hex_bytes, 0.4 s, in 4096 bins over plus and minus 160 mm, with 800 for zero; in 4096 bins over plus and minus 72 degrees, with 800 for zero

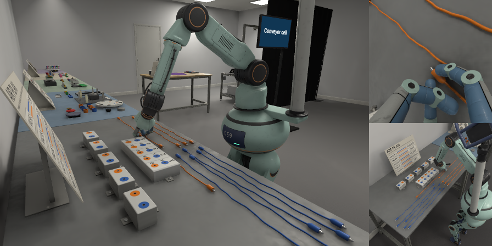R -214 366 1015, -37 75 55, 42 66 -62, 26, tips 0 28 103, 15 8 147, -15 9 147. Base. Camera 390, 0 30 95, 100 -1 0

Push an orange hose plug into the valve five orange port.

7FC861874800800800CDC80080080080B82080E7F082680D800800800
